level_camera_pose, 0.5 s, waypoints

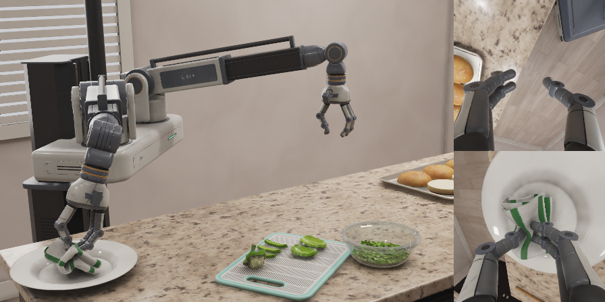R -343 527 1334, -29 93 -21, 76 36 55, 5, tips 0 -13 143, 12 9 146, -12 8 146. L 327 440 2025, 0 100 0, -81 0 59, 44, tips 0 31 145, 12 -30 146, -12 -30 147. Camera 1503, -1 24 97, 100 3 0
R414632584471593479576536555005t500500500i500500500m500500500 L582610756500600500419500559044t500500500i500500500m500500500

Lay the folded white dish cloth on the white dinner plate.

R414632584471593479576536554049t500480502i500524501m500523501
